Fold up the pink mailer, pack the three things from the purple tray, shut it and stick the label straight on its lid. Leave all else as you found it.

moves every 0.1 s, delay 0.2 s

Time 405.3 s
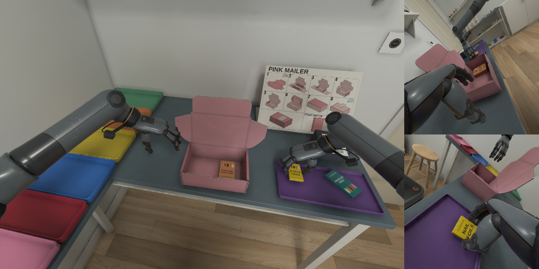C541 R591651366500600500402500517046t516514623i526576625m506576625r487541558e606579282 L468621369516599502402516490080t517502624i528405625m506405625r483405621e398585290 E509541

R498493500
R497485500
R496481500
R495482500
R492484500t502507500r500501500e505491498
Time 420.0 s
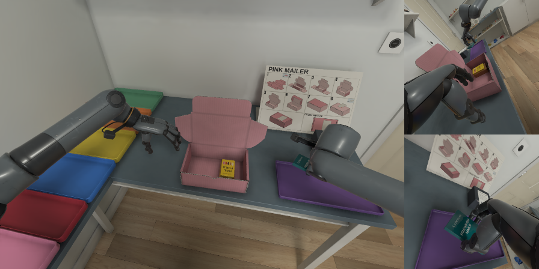C541 R590630357500600499560501580053t517511624i527580625m506580625r487542557e623575259 L468622369516599502402516490080t517502624i528405625m506405625r483405621e398585290 E509541

R462499505500491501500
R462500506500491500500
R462500506500490500500
R462499506500490500500e488504518
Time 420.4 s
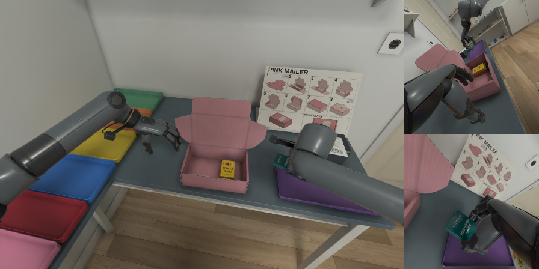C541 R573630360500600499548501588053t517511624i527580625m506580625r487542557e619579266 L468622369516599502402516490080t517502624i528405625m506405625r483405621e398585290 E509541

R462499507500491500500
R462499507500491500500
R462500506500491500500
R463500506500492501500
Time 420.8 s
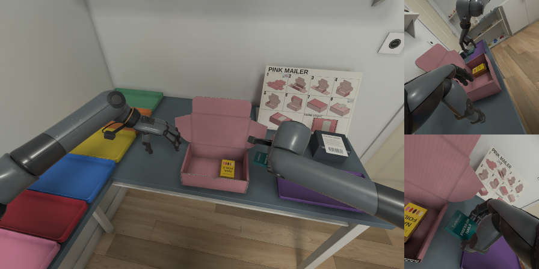C541 R557629362501600499535501594053t517511624i527580625m506580625r487542557e613581274 L468622369516599502402516490080t517502624i528405625m506405625r483405621e398585290 E509541

R464500506500494501500
R464500507501495500500e480502519
R464500507501495500500e479501518
R465501507501495500500e479502517
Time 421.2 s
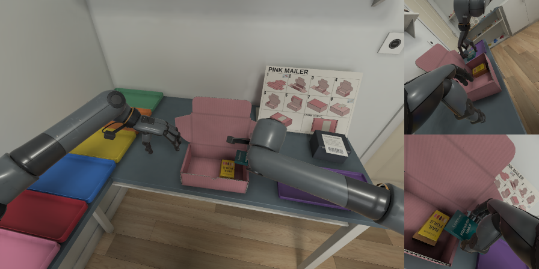C541 R540630365501600499525501597053t517511624i527580625m506580625r487542557e604583282 L468622369516599502402516490080t517502624i528405625m506405625r483405621e398585290 E509541

R466502506501496500500
R467503506501496500500
R468502507501496500500t500514499r500501499
R468504506500497500500
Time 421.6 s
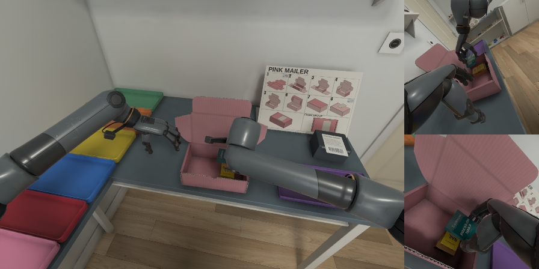C541 R525630368501600500518500598053t517511624i527580625m506580625r487542557e594584289 L468622369516599502402516490080t517502624i528405625m506405625r483405621e398585290 E509541

R468504506500498500500
R470507506e475500511
R473511505
R480514503
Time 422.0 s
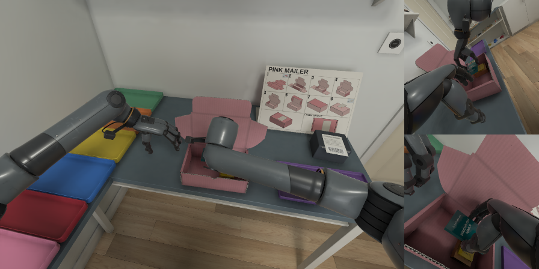C541 R511633371501600500515500599053t516511624i527580625m506580625r486543556e583585294 L468622369516599502402516490080t517502624i528405625m506405625r483405621e398585290 E509541

R486518502
R492522502
R495522501
R498514499
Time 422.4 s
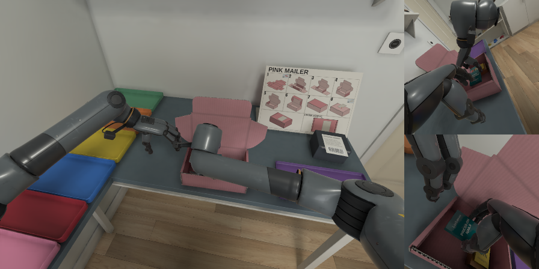C541 R504641372501600500515500599053t516511624i527580625m506580625r486543556e576588295 L468622369516599502402516490080t517502624i528405625m506405625r483405621e398585290 E509541

hold
hold
hold
R499505501
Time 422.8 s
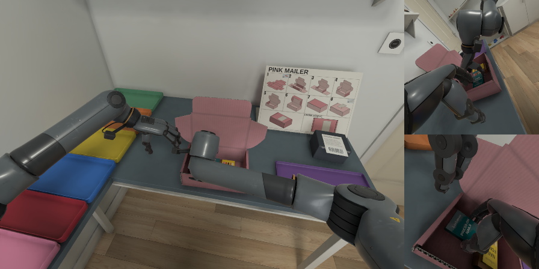C541 R504644372501600500515500599053t516511624i527580625m506580625r486543556e575590294 L468622369516599502402516490080t517502624i528405625m506405625r483405621e398585290 E509541

R499511502
R499515501
R499516499
R500515499
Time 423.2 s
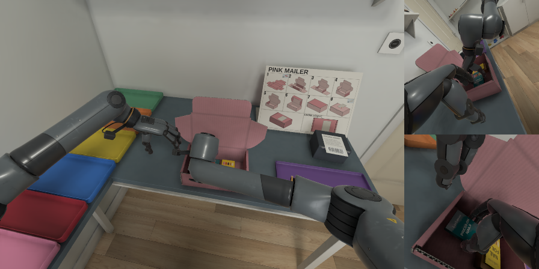C541 R503648373501600500515500599053t516511624i527580625m506580625r486543556e573591294 L468622369516599502402516490080t517502624i528405625m506405625r483405621e398585290 E509541

R500512500e499501499
R500508500
R500506500
R500504499
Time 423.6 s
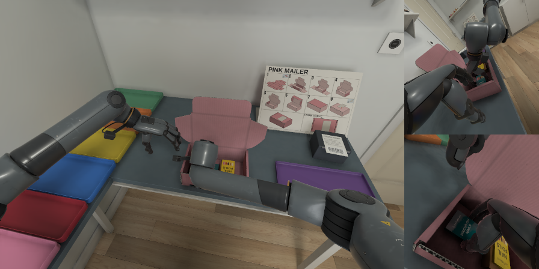C541 R503654372501600500515500599053t516511624i527580625m506580625r486543556e572592293 L468622369516599502402516490080t517502624i528405625m506405625r483405621e398585290 E509541

R500502499
Rt502514499m500492498
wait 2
Rt501507500i500497500m500496500
Rt499500500i500500501m500500501
Rt500499500i500501500m500501500
Rt500498500i500502500m500502500
Rt500498500i500502500m500502500
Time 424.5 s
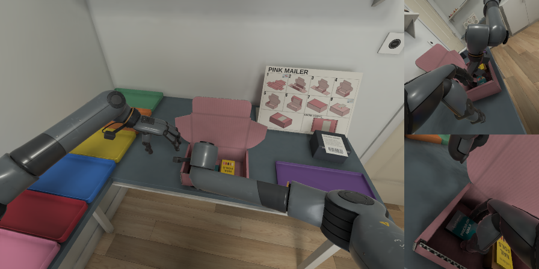C541 R503655372501600500515500599054t516510624i527581626m506581625r486543556e572593293 L468622369516599502402516490080t517502624i528405625m506405625r483405621e398585290 E509541

Rt500497500i500503500m500503500
Rt501493500i501508500m500508500r500499504
Rt501493500i501510499m500509499r500497506
Rt501493500i501509499r500498507
Ri500502499m500504499r500499506
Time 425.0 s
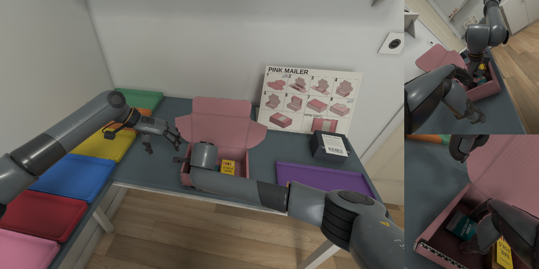C541 R503655372501600500515500599064t516506624i527586625m506586625r487542558e572593293 L468622369516599502402516490080t517502624i528405625m506405625r483405621e398585290 E509541

Rt501496499i500498500m500499500r500500504
Rr500500503
Rt501499500
Rt500502500
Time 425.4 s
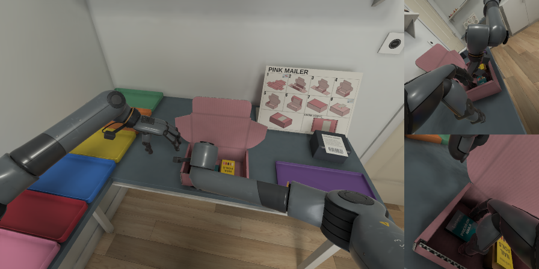C541 R503655372501600500515500599073t517501623i528590624m506591624r487540565e572593293 L468622369516599502402516490080t517502624i528405625m506405625r483405621e398585290 E509541

Rt500505501i500498500m500498500
R500496499t500510501i500496500m500496500r500500498 L498499503498498500500t500494500i500505500m500505500r500505500
R500489499t500512501i500495500m500495500r500500497 L494497507496496499500t500489500i499511500m500511500r501511500
R499482499t499500500i500501500m500500501r500500501 L491496510494494499500t500488500i499511500m500512500r501512500
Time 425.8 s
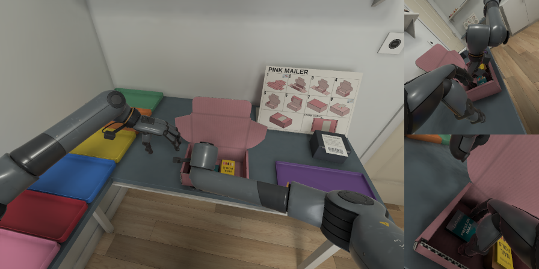C541 R503654372501600500515500599067t517504624i527588625m506589624r487540566e572593293 L467622370516599501402516489078t517501624i528406625m506406625r483406621e398585291 E509541

R499479498t500496499 L489496512492493500500t500496500i500499500m500502500r501506500
R500477498 L490496513492492500500t500492500i500504500m500502500r500505500
R501476499m500501500 L491496513492492500500t500499500i500502500m500503500r500502500
R501476498t500499500e506490504 L491497512492492500500t500496500m500505500r500503500
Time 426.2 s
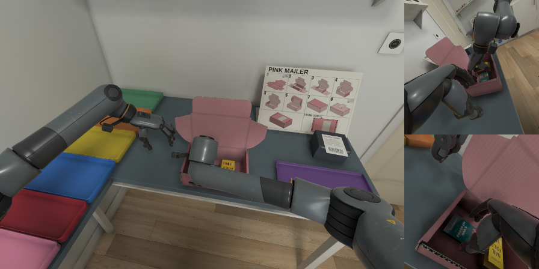C541 R503646371501600500515500599066t517505623i527588625m506588625r487540567e574590294 L463620375517598492404515477060t517491624i527413625m506414625r484417621e400583294 E509541

R503475498e508489504 L492496513491491499500t500501500m500501500
R504475497e508490503 L494496513491491499500t500488499i500506499m500503499
R505475497 L496497512491491500500t500499500i500502500m500501500
R505473498 L498497512491490499500t500496500i500502500m500503500
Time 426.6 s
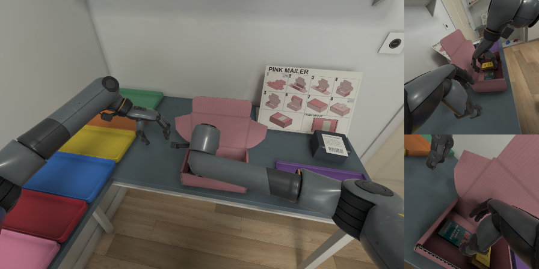C541 R504635370501600500515500599068t517504623i527588625m506589625r487540567e578586295 L460618380520596480408512463052t517487624i527418625m506418625r484419621e403581298 E509541

R505473497 L501496512492490497500t500504500m500501500
R505472497 L502496512492489496500
R505472497499500500500 L501496512492488496500m500499500
R506471497 L502496513492488496500m500499500
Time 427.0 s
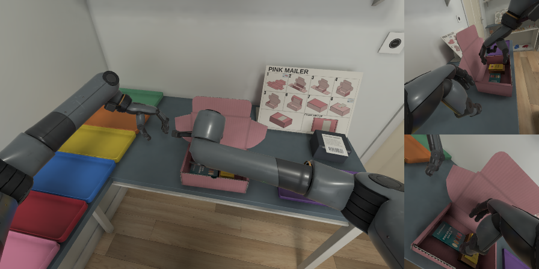C541 R506622369501600500515500599068t517504623i527588625m506589625r487540567e581582296 L460616385528592471415509448048t517485623i527420625m506421625r484419621e407580302 E509541

R506470496e506486502 L503496514493489496500
R506470497e506485503 L503498515493488495500
R505470498499501500500 L503498515492488495500
R504470499 L503499515492488496500
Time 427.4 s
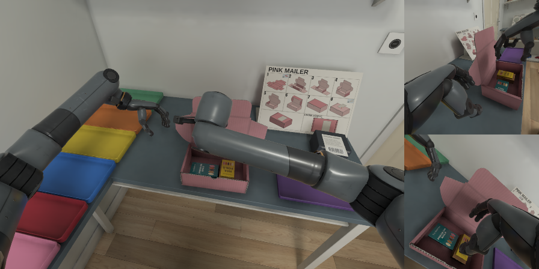C541 R509610368501600500515500599068t517504623i527588625m506589625r487540567e583577297 L461615391540586467427508432050t517486623i527420625m506420625r484419621e411580305 E509541

R504467501499500500500 L504499515492488496500
R506468503 L504501514492488496500
R506467505498500500500 L504501514492489496500
R506469506 L504500516493489495500
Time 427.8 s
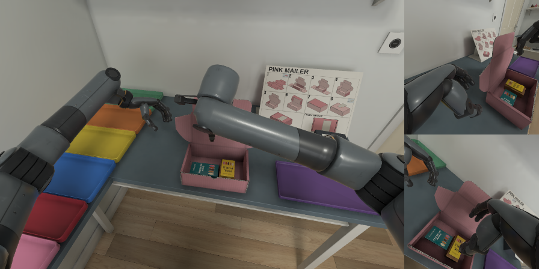C541 R511596368501600498516501599068t517504623i527588625m506589625r487540567e584571299 L463614398551578464440502420050t517486623i527420625m506420625r484419621e415579308 E509541

R505474507499500501500e498483504 L504501516494489494500
R506479509499500501500 L505501516494489493500
R507483512498500500500 L505501516494489493500
R507487516498500500500 L505502516494490493500
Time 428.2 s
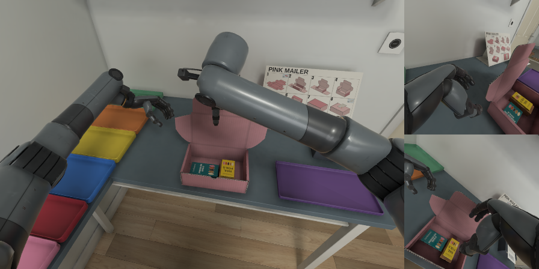C541 R514584371500600496516504599068t517504623i527588625m506589625r487540567e583565300 L465615405564569466455498411050t517486623i527420625m506420625r484419621e421578311 E509541

R506490520498500500500 L506502515495490494500
R507492524498500500500 L507501513495490494500
R507492525498500501500 L505501511495491494500
R507495525 L508501508496492495500
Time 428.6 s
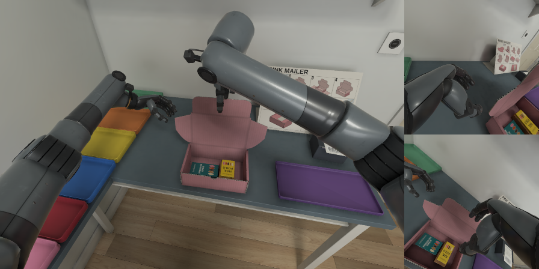C541 R517579380500600492516508598068t517504623i527588625m506589625r487540567e578560302 L468615412575559471468494405050t517486623i527420625m506420625r484419621e427577314 E509541

R506498523500500500500 L513501504498492496500
R504502520500500500500 L519502499499493496500
R503505519 L524501494499494496500e482516487
R503505514 L521500494499495497500
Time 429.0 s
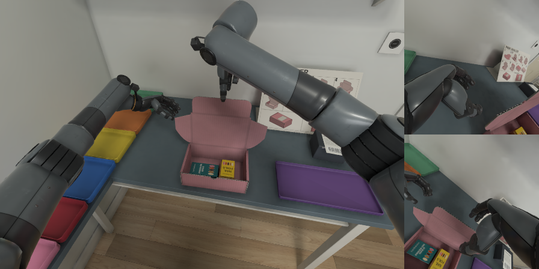C541 R519579390499599490516510598068t517504623i527588625m506589625r487540567e572556304 L474616414582552478479491403050t517486623i527420625m506420625r484419621e425582311 E509541

R502502506 L511500496
hold
hold
hold
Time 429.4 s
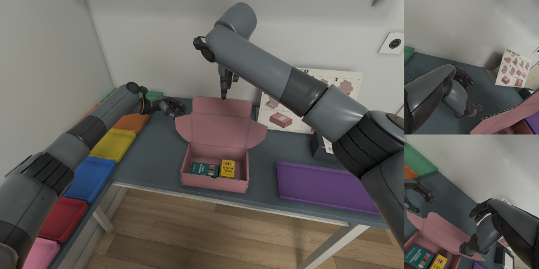C541 R520579394499600490516510598068t517504623i527588625m506589625r487540567e569556304 L479615412585550481483491402050t517486623i527420625m506420625r484419621e421584309 E509541

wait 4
Ri500501500
Rt500496501i501506501m500503500r500499505
Rt500490500i501509501m500509500r500501524
Rt500485499i501514499m500515500r499527549
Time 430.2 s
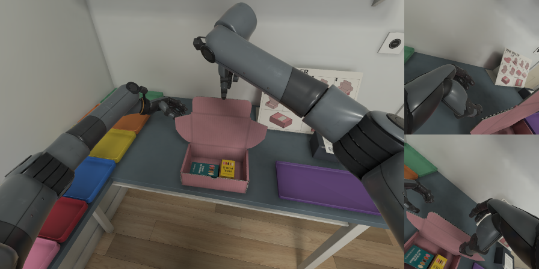C541 R520580394499600491516510598070t517504624i528590625m506589625r487540568e570556304 L479615412585550481483491402050t517486623i527420625m506420625r484419621e421584309 E509541

Rt500487498i501509499m500515500r496554549
R500500500i501508498r495564528
Rm500504499
hold
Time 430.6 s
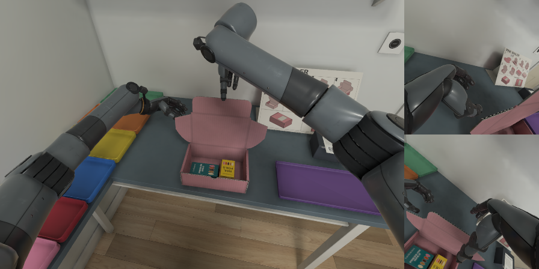C541 R520580394499600490516510598096t517488622i529604624m506606625r484586623e570556304 L479615412585550481483491402050t517486623i527420625m506420625r484419621e421584309 E509541

Rr499507499
R500503499t500505501i499495501m500495500r501494500
R500510499t500510501i499489501m500489500r501488500
R500515499t500511501i499488501m500487500
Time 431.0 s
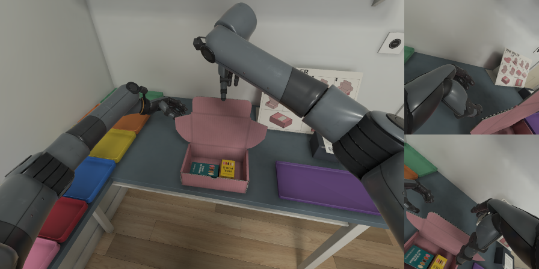C541 R520580394499600491516509598096t517488622i529605624m506606624r482605621e570556304 L479615412585550481483491402050t517486623i527420625m506420625r484419621e421584309 E509541

R500517499t500512500i499488500m500488500r501489500 L499500500
R500518499t500513500i499488500m500488500r501489500
R500520498t500514500i499488500m500488500r501489500
R500521498t500514500i499488500m500488500r501489500e505508498
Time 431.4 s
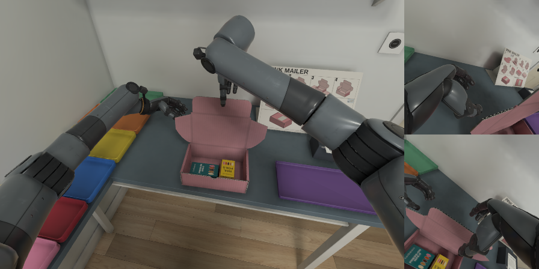C541 R520587393499600491516510598070t517503623i527589625m506590624r484589621e571560304 L479615412585550481483491402050t517486623i527420625m506420625r484419621e421584309 E509541

R500521498t500513500i499488500m500488500r501488500
R500520498t500511500i499488500m500488500r501488500
R500520498t500509500i499488500m500488500r501488500
R499518498t500508500i500495500m500490500r501494500
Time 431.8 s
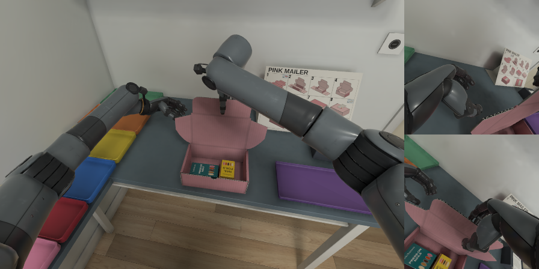C541 R520597393499600491516510598039t517519623i526574625m506575624r485575621e573565303 L479616412585550481483491402050t517486623i527420625m506420625r484419621e421584309 E509541

R499516498t500507500i500495500m500495500r501494500
R500510498t500502500m500497500
Ri500499500m500499500
R500501499t500503499i500497499m500498499
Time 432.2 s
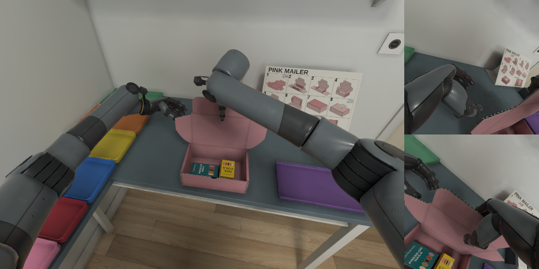C541 R520604392499600490516510598022t517527623i525566625m506566625r486566621e574569302 L479616412585550481483491402050t517486623i527420625m506420625r484419621e421584309 E509541

R500500500t500501500i500499500m500499500
Rt500502500i500498500
Rt500500501m500499501r500497500
Rt500504500i500495500m500495500r501494500
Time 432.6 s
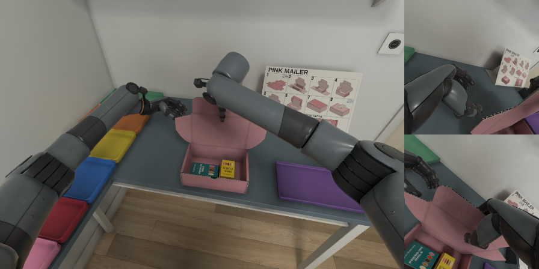C541 R520604392499600490516510598020t517528623i525565625m506565624r486565621e574569302 L479616412585550481483491402050t517486623i527420625m506420625r484419621e421584309 E509541

Rt500504500
Rt500505500i500495500m500494500r501494500
Rt500504500i500495500m500495500r501494500
Rt500504500i500495500m500495500r501494500
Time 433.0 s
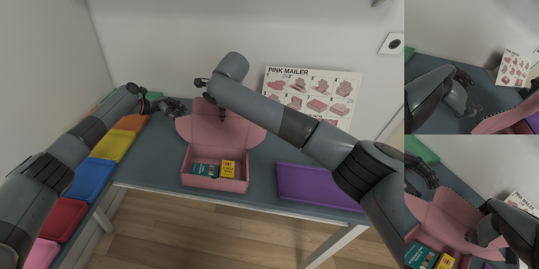C541 R520604392499600491516510598011t517532623i525560625m506560625r486559621e574569302 L479616412585550481483491402050t517486623i527420625m506420625r484419621e421584309 E509541

Rt500504500i499495500m500495500r501494499
Rt500504500i499494500m500495500
Rt500504500r500499499
Rt501508498i500496498m500498499r500498499
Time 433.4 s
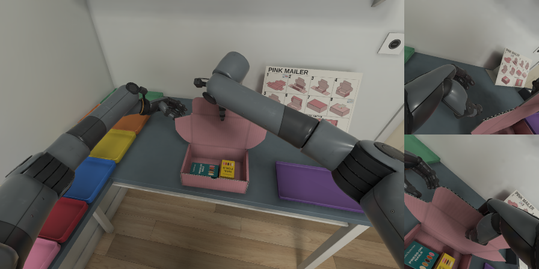C541 R520604392499600491516510598002t517536624i524554625m506554625r487553621e574569302 L479616412585550481483491402050t517486623i527420625m506420625r484419621e421584309 E509541

Rt502519492i499491495m500496497r500497499
Rt504529486i499485492m500493495r500496498
Rt504528486m500492495r500495498
Rt504528487i499484493m500491496
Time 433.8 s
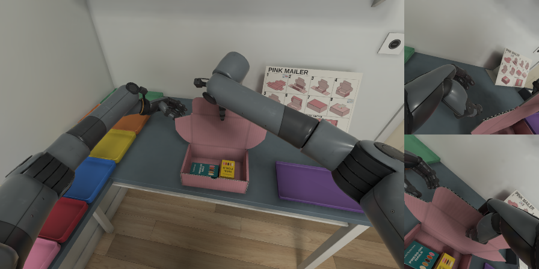C541 R520604392499600490516510598000t517538623i524552624m506553624r487553621e574569302 L479616412585550481483491402050t517486623i527420625m506420625r484419621e421584309 E509541

hold
hold
Ri499484492
R500500499
R500502500
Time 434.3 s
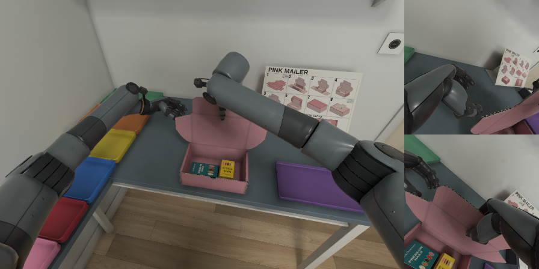C541 R520604392499600491516509598000t517539623i524552624m506552624r487552621e574569302 L479616412585550481483491402050t517486623i527420625m506420625r484419621e421584309 E509541

R500503500
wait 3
R500504500
L500500499
R500505499 L499499497
L498499494
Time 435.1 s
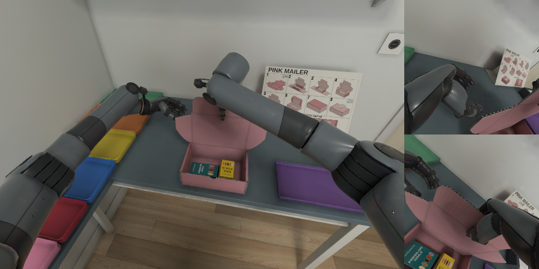C541 R520605392499600491516509598000t516539623i524552624m506552624r487552621e574569302 L479616412585550481483491402050t517486623i527420625m506420625r484419621e421584309 E509541

L498500492
L499500491
L499500490
L500500489
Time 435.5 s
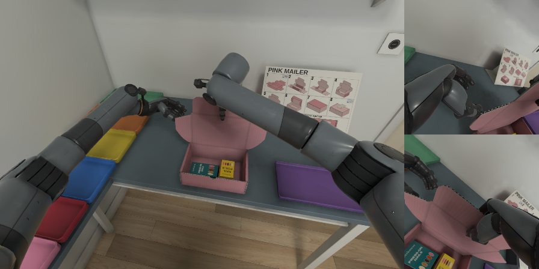C541 R520605392499600491516509598000t516539623i524552624m506552624r487552621e574569302 L478616410585550481483491402050t517486623i527420625m506420625r484419621e417586306 E509541

L500500489
L500500489t500502500
L501499488
L502499488t500503501
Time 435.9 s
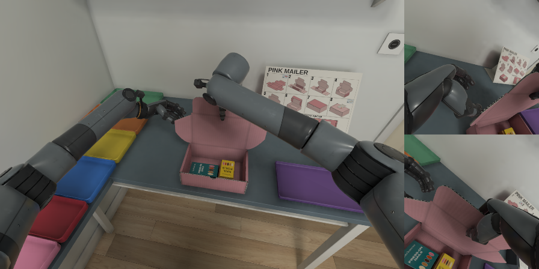C541 R520605392499600491516509598000t516539623i524552624m506552624r487552621e574569302 L478615405585550481483491402048t517485623i527420625m506420625r484419621e412587302 E509541

L505499488
R501504500t505528487i499486494m500491495 L506499488t500503501
L508499488t501504500
Ri499487494r501492497 L508499488
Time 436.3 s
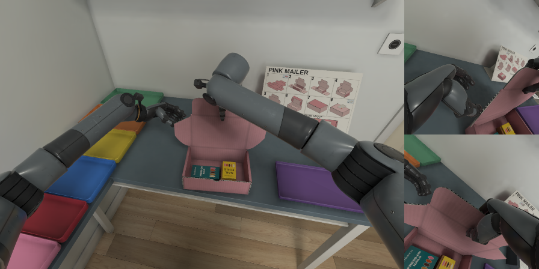C541 R519605392499600491515509598000t516538623i524551624m506553625r487554621e574569302 L479615399585550481483491402049t516485624i527420625m506420625r484419621e407588298 E509541

L510499490
Rt507530486i499489494r501491496 L512500492
L513500493
Rt508530486i499491496r501489495 L513499493t502504500
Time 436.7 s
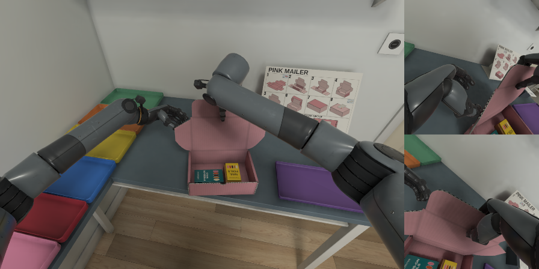C541 R520605392500600490515509598000t515537623i524549623m506553625r487556622e574569302 L483614395585550481483491402049t516486624i527420625m506420625r484419621e405588296 E509541

L514499494t503504500
L515499496
Rt510531486i499493497 L515499497
Ri500495497r501487494 L515499498t504504500e502498504
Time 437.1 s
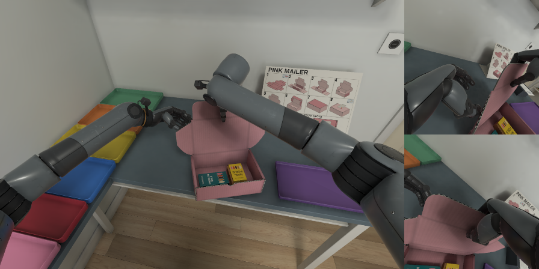C541 R520605392500600490514510598000t514536623i524547623m506553625r486559623e574570302 L487614392584550481483491402049t515486623i527420625m506420625r484419621e405589295 E509541

Ri500496498 L515499499
Rt512533485m500491495 L514499501t505505500
Ri500497499 L513500502
L512500503
